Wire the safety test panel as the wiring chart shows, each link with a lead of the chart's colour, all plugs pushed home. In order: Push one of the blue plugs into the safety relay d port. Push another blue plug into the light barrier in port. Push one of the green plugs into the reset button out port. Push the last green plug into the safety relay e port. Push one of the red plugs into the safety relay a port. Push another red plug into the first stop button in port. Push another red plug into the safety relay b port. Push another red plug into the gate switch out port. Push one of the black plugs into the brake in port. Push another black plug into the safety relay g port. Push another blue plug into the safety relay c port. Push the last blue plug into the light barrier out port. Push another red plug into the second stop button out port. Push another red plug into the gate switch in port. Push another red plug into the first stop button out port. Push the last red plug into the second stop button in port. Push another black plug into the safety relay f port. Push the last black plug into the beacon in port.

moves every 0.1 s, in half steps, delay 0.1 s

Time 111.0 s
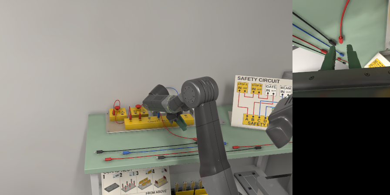C524 R556665524563577491521494597023e550582450

R519516495488494486500
R512508496493496491500
hold
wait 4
R500500500
hold
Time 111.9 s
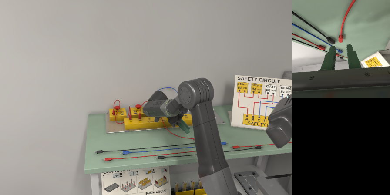C524 R560668524570570487517500599023e548585455

hold
hold
R512504496500504500500
R526512492500508500500
R544522489500510500500
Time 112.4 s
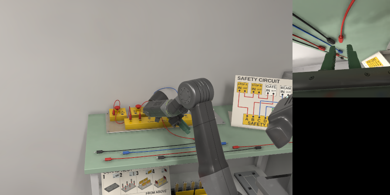C524 R561669523570570486519500598023e548585455

R552530487500512500500
R541532490500510500500
R526530492500506500500
R513522494
R507514497
